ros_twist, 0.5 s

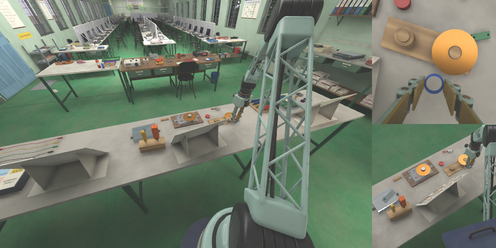R 737 -481 93, 1 0 -100, 17 -99 1, 48. Camera 59 185 811, 70 -21 -68, -29 -96 0

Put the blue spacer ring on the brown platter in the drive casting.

twist: {linear: {x: 0.110, y: 0.181, z: 0.030}, angular: {x: 0.00, y: -0.01, z: 0.05}}
gripper: {position: 0.039}
